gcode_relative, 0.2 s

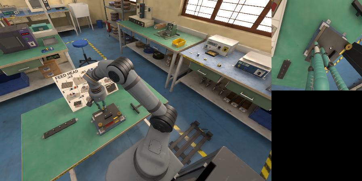R 524 42 81, 0 0 -100, -27 -96 0, 25. Base. Camera 5 122 762, 56 -40 -72, -58 -81 0

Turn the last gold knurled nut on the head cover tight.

G91 G1 X0.0 Y0.0 Z0.0 A0.2 B0.2 C-25.5 S17.1
